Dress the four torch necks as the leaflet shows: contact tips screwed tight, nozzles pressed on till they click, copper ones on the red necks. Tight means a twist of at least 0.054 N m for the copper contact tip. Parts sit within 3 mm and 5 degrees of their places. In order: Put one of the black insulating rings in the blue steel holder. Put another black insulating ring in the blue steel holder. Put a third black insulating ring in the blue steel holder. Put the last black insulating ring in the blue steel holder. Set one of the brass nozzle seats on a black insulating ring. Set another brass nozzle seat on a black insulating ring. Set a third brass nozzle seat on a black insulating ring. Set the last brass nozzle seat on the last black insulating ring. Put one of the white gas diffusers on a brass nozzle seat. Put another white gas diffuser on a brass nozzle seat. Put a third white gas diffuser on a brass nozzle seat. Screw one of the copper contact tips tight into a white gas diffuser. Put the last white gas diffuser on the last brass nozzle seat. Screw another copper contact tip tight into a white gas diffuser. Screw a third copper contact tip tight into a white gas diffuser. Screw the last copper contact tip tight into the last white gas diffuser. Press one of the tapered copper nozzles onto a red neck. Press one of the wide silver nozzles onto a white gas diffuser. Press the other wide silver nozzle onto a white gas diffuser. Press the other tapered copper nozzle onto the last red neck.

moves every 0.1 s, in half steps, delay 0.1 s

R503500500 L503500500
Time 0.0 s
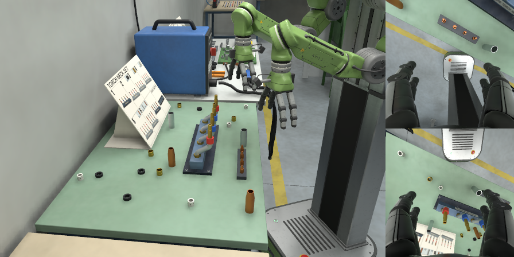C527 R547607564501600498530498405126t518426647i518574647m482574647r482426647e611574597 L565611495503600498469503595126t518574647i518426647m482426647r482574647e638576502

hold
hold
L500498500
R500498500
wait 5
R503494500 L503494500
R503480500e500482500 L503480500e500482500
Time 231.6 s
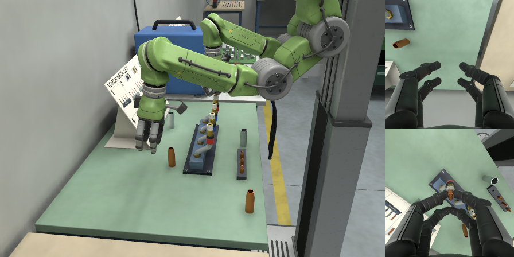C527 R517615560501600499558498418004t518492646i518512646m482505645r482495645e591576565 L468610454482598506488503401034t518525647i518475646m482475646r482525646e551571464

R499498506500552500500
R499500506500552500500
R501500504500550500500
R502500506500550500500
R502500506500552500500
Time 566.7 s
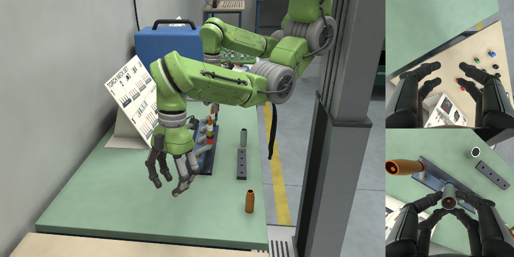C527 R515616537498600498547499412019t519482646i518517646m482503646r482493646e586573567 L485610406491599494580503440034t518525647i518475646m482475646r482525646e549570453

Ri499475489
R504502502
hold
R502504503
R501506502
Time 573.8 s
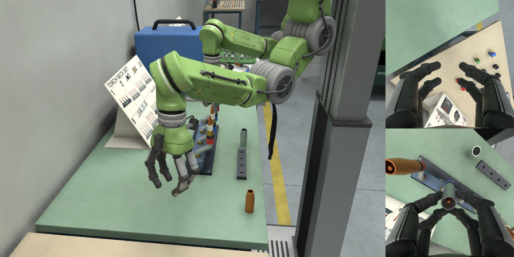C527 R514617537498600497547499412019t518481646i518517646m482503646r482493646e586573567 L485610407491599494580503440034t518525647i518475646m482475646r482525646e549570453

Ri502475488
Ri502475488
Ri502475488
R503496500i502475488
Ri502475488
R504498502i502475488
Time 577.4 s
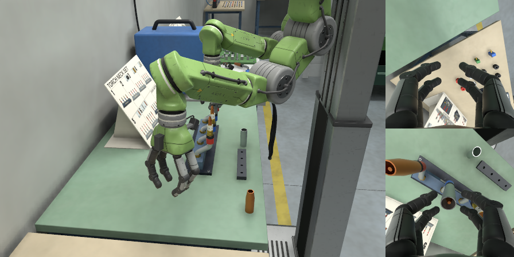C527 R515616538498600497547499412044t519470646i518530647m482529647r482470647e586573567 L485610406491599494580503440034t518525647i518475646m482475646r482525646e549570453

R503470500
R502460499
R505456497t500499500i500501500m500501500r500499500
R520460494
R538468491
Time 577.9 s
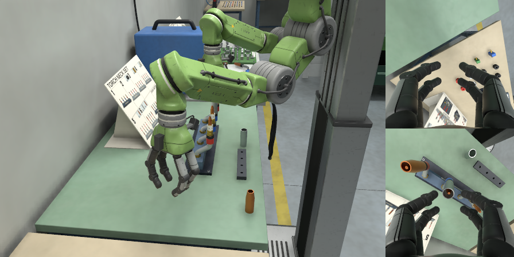C527 R515606537498600497547499412044t519470646i518530647m482530647r482470647e586568567 L485610406491599494580503440034t518525647i518475646m482475646r482525646e549570453

R554480487502500499500m500501500
R565494481
R570504481500500497500
R569512484
R559526486499500496500
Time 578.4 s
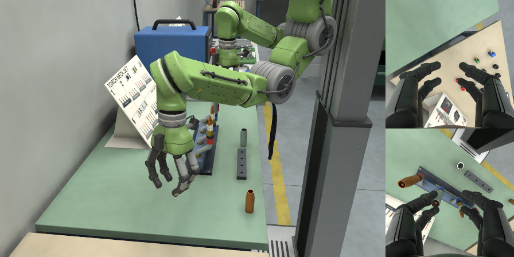C527 R531603533498600499547500412045t519469646i518531647m482531647r482469647e595567574 L485610406491599494580503440034t518525647i518475646m482475646r482525646e549570453

R547540487
R535552488
R526560489
R518564495500500497500
R512566499
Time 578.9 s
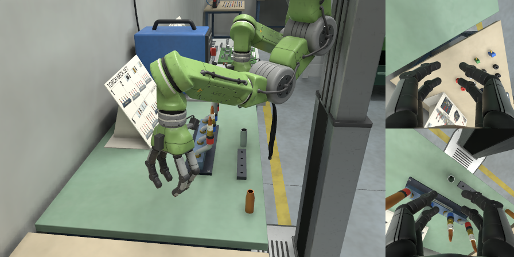C527 R541616529500600499547499412045t519469646i518531647m482531647r482469647e598574580 L485610407491599494580503440034t518525647i518475646m482475646r482525646e549570453

R508564501499500498500
R508562501
R507558503
R504552502
R502548503
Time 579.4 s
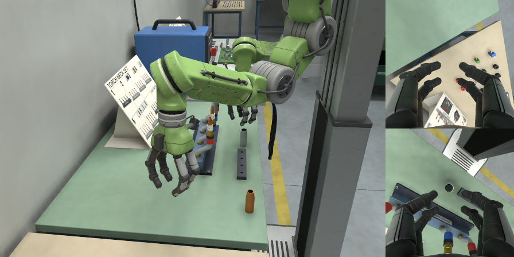C527 R543634530502600499547498412045t519469646i518531647m482531647r482469647e599579582 L485610407491599494580503440034t518525647i518475646m482475646r482525646e549570453

R500542503
R500536503
R498530501
R501524502
R501518502
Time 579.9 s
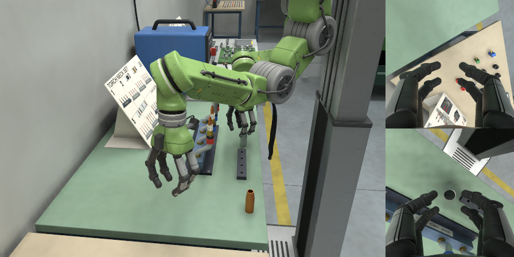C527 R543644530502600499547498412045t519469646i518531647m482531647r482469647e600580582 L485610407491599494580503440034t518525647i518475646m482475646r482525646e549570453

R501514502
R501510502
hold
hold
hold
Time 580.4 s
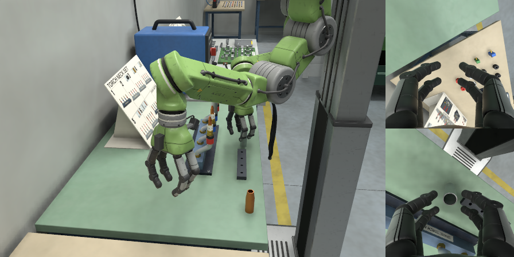C527 R542647530501600499547498412045t519469646i518531647m482531647r482469647e600580582 L485610407491599494580503440034t518525647i518475646m482475646r482525646e549570453

R503504500
R502508499
R500510500
R501510502
R501510502
R501508502
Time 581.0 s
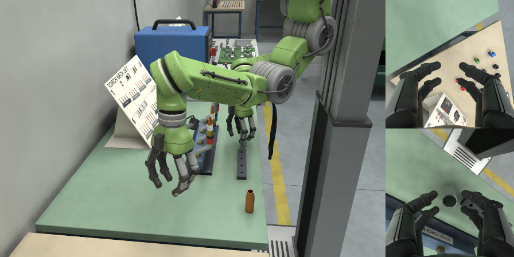C527 R542649530501600499547498412045t519469646i518531647m482531647r482469647e600581581 L485610407491599494580503440034t518525647i518475646m482475646r482525646e549570453

hold
hold
Rt500502500i500497500m500497500r500503500
Rt500504500i500495500m500495500r500505500
Rm500495500r500505500
Rt500504500i500495500m500495500r500505500
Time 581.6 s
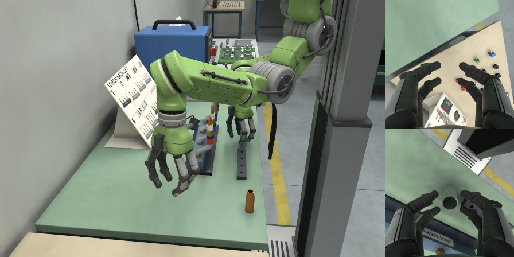C527 R542650530501600499547498412038t519473646i518527646m482527647r482473647e600581581 L485610407491599494580503440034t518525647i518475646m482475646r482525646e549570453

Rt500504500i500495500m500495500r500505500
Rt500504500i500495500m500495500r500505500
Rt500504500i500495500m500495500r500505500
Rt500504500i500495500m500495500r500505500
Rt500504500i500495500m500495500r500505500
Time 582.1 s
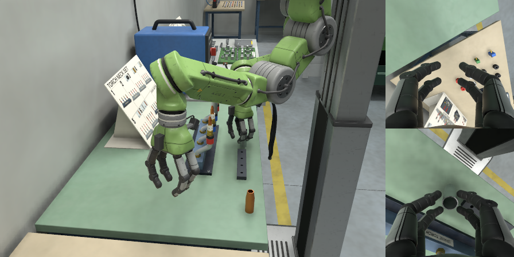C527 R542650530501600499547498412026t519479646i518521647m482520647r482480647e600581581 L485610407491599494580503440034t518525647i518475646m482475646r482525646e549570453

Rt500504500i500495500m500495500r500505500
Rt500501500i500500499m500495500r500505500
Rt500499500i500500499m500495500r500505500
Rm500495500r500506500
Rm500494500r500506500
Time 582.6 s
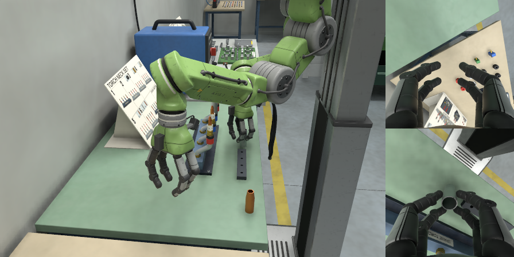C527 R542650530501600499547498412024t519479647i518520646m482513647r482487647e600581581 L485610407491599494580503440034t518525647i518475646m482475646r482525646e549570453

Ri500501500m500494500r500506500
Rm500494499r500506499
Rm500494499r500505499
Rt500505499i500493498m500494497r500506497
Rt500510497i500485496m500487494r500513494
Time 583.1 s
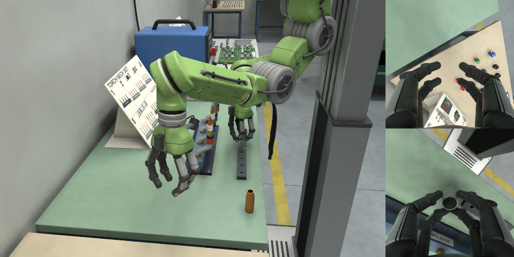C527 R542650530501600499547498412024t519480646i518520646m482507647r482493647e600581581 L485610406491599494580503440034t518525647i518475646m482475646r482525646e549570453

Rt500514495i500479493m500481490r500519490
Ri500481493
Rt500514495
hold
R500498500t500516493i500479491m500479488r500521488
R500490500t499517493i500476490m500477487r500523487
R500482500t499518492i500475489m500476486r500524486
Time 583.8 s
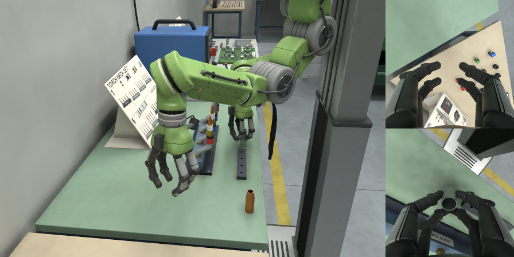C527 R542650530501600499547498412019t519482646i518517646m482505646r482495646e600581581 L485610407491599494580503440034t518525647i518475646m482475646r482525646e549570453

R500474500
R500466500t500515494i500479491m500480489r500521489
R502458499t501517493i500477490m500478487r500523487
R503452500i500475489m500476486r500524486
R503446500
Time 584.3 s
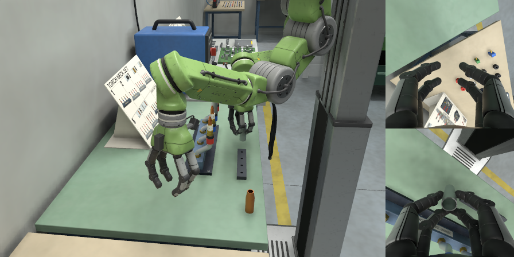C527 R542641529501600498547498412019t519482646i518517646m482505646r482495646e600580581 L485610407491599494580503440034t518525647i518475646m482475646r482525646e549570453

R504440502500498500500
R501436502e495480496
R501432502502498499500
R501430502
R501430502500498500500
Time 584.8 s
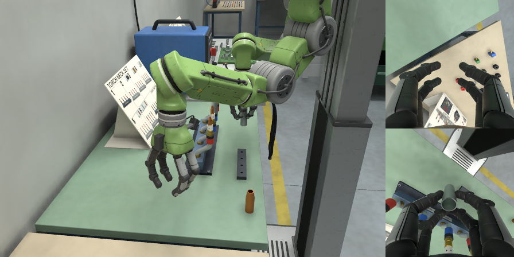C527 R542624530501600499548498412019t519482646i518517646m482505646r482495646e599575581 L485610407491599494580503440034t518525647i518475646m482475646r482525646e549570453

R499430498500498500500
R494434495
R487438495502498499500
R478440493
R466446490500498500500
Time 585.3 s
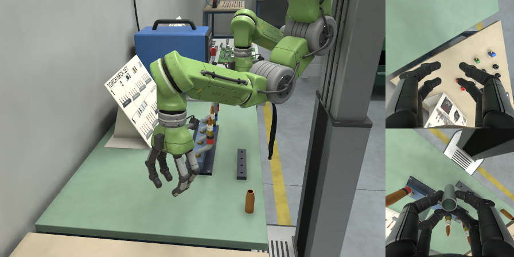C527 R540605529501600499549498413018t519482646i518517646m482505646r482495646e594567576 L485610407491599494580503440034t518525647i518475646m482475646r482525646e549570453

R457456484500498500500
R449470479500498500500
R447482476500498500500
R446492474
R447496476500498503500
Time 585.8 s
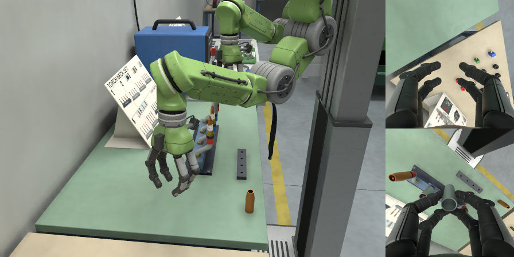C527 R527597523502600499551498414018t519482646i518517646m482505646r482495646e583562566 L485610406491599494580503440034t518525647i518475646m482475646r482525646e549570453

R451498478
R456498479
R463498482
R470500485e473492482
R482504491e485494489
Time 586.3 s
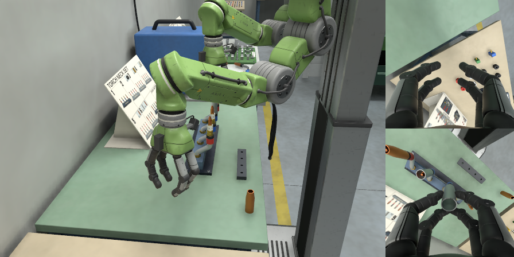C527 R514597517502600499551498414018t519482646i518517646m482505646r482495646e572561559 L485610406491599494580503440034t518525647i518475646m482475646r482525646e549570453

R492506496e492500496
R497508500
R500508500
R500504500
R500502500
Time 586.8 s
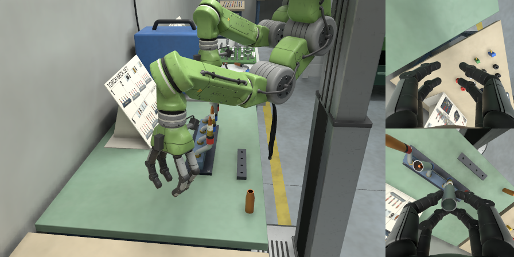C527 R512599515501600499551498414018t519482646i518517646m482505646r482495646e571562558 L485610406491599494580503440034t518525647i518475646m482475646r482525646e549570453

R500500500
hold
R503498500
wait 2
R504500502
R503502500
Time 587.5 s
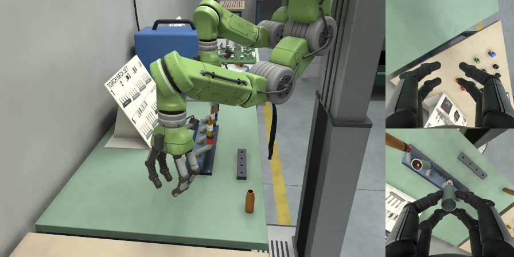C527 R511599515501600499551498414018t519482646i518517646m482505646r482495646e571562558 L485610406491599494580503440034t518525647i518475646m482475646r482525646e549570453

R503504500e504494502
R504504502500500503500e505494504
R504506502
R504508502500500503500
R504508502
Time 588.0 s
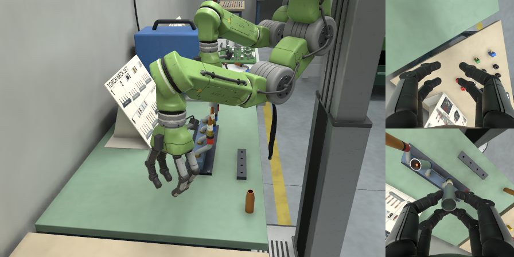C527 R512601515500600499551499414018t519482646i518517646m482505646r482495646e572562559 L485610406491599494580503440034t518525647i518475646m482475646r482525646e549570453

R504510502
R503510500
R501510502
R503510500
R504510502
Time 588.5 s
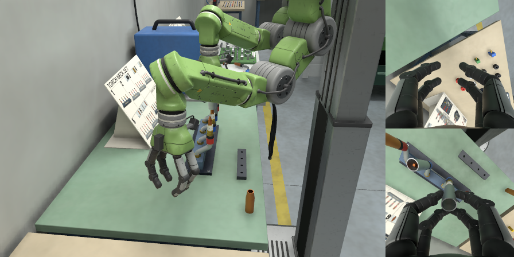C527 R512604515499600499551499414018t519482646i518517646m482505646r482495646e573564559 L485610406491599494580503440034t518525647i518475646m482475646r482525646e549570453

R504508502
R502508503
R502506503
R504506502
R504504502
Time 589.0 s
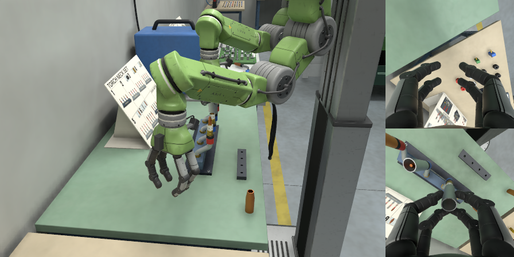C527 R512606515499600499551499414018t519482646i518517646m482505646r482495646e573566559 L485610406491599494580503440034t518525647i518475646m482475646r482525646e549570453

R504502502
hold
hold
R501498502
hold
hold
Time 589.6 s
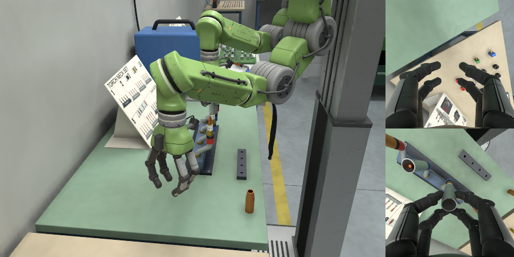C527 R512607515499600499551499414018t519482646i518517646m482505646r482495646e573566559 L485610406491599494580503440034t518525647i518475646m482475646r482525646e549570453

hold
hold
R504500502500500503500
R504502502
R503502500
R501504502
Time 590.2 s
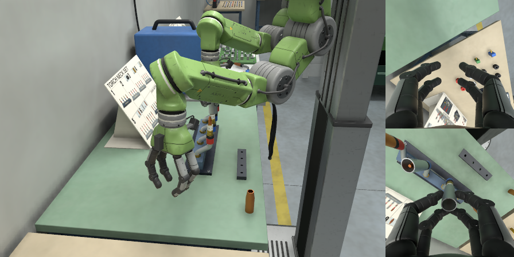C527 R512608515498600498551500414018t519482646i518517646m482505646r482495646e574566560 L485610406491599494580503440034t518525647i518475646m482475646r482525646e549570453

R502504503
R502506503
R501506502
R501506502
R503506500
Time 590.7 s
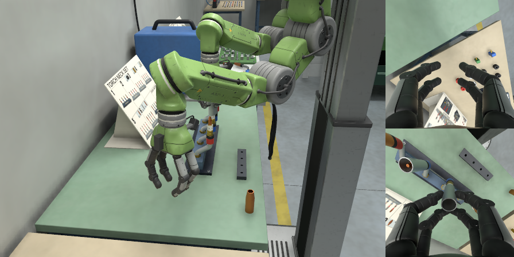C527 R512610515498600498551500414018t519482646i518517646m482505646r482495646e574567560 L485610406491599494580503440034t518525647i518475646m482475646r482525646e549570453

R503508500
R501508502
R501508502
R504508502
R504508502
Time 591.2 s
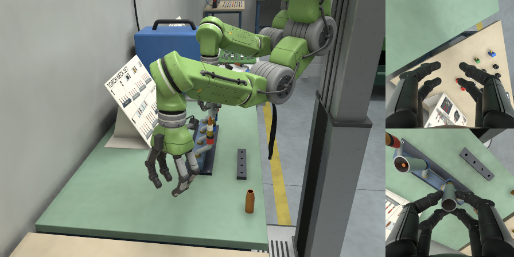C527 R512612515498600498551500414018t519482646i518517646m482505646r482495646e574569560 L485610406491599494580503440034t518525647i518475646m482475646r482525646e549570453

R502508503
R501508502
R503508500
R504508502
R504506502t499517493i501476489
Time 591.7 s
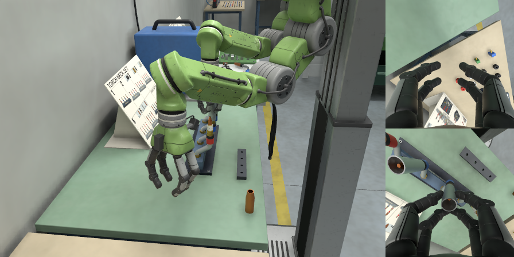C527 R512615515498600498551500414018t519482646i518517646m482505646r482495646e574570560 L485610406491599494580503440034t518525647i518475646m482475646r482525646e549570453

R504506502i501476489
R504506502i501476489
R504506502i501476489
R504506502
R501506502
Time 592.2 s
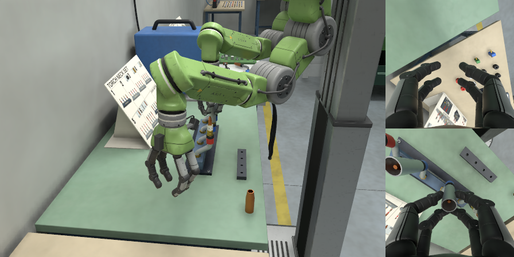C527 R512616515498600498551500414018t518482646i518517646m482505646r482495646e575570561 L485610406491599494580503440034t518525647i518475646m482475646r482525646e549570453

R501506502
hold
R504506502
hold
R504504502
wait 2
R503502500
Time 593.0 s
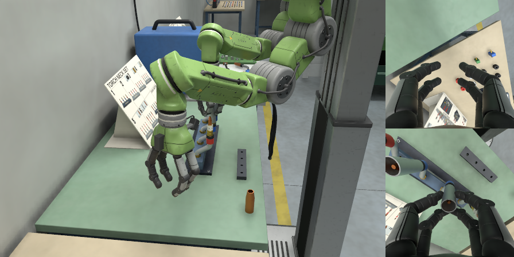C527 R512617515498600498551500414018t518482646i518516645m482505646r482495646e575571560 L485610406491599494580503440034t518525647i518475646m482475646r482525646e549570453

Rt500513495i500482493m500482490r500519490
Rt500505498i500494498m500494497r500507497
R504502502t500499500i500501500m500501500r500499500
Rt500499500i500501500m500501500r500499500
Rt500498500i500501500m500501500r500498500
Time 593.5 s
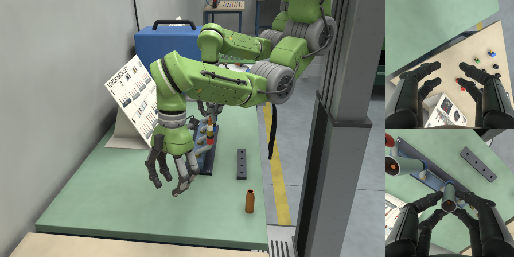C527 R512617515498600499551500414022t518480646i518518646m482507646r482493646e575571560 L485610406491599494580503440034t518525647i518475646m482475646r482525646e549570453

Rt500498500i500502500m500502500r500498500
Rt500494500i500506500m500507500r500493500
Rt500492500i500509500m500515500r500485500
Rt500495500i500507500m500515500r500484500
Rt500499500i500502500m500512500
Rt500502501i500499501
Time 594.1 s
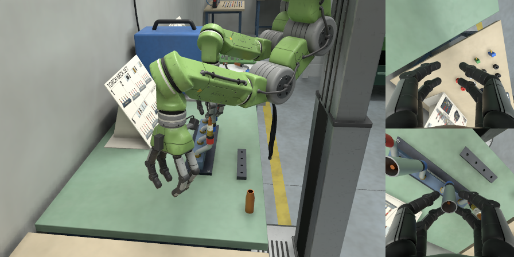C527 R512617515498600498551500414037t518473646i518526646m482521646r482479646e575571561 L485610406491599494580503440034t518525647i518475646m482475646r482525646e549570453

hold
hold
R501498502
R500498500
R497498500
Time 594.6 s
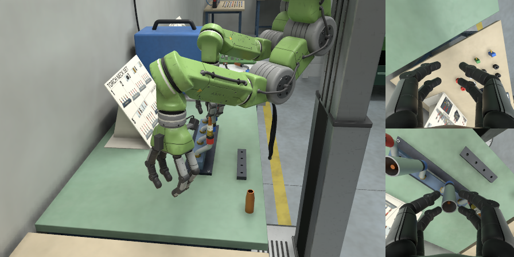C527 R512617515498600498551500414034t518475647i518525647m482525646r482475646e575571560 L485610406491599494580503440034t518525647i518475646m482475646r482525646e549570453

hold
R500500503
Rt500504500i500497500m500498501r500502501
Rt500506500i500495500m500496501r500504501
Rt500506499i500495499m500496500r500504500
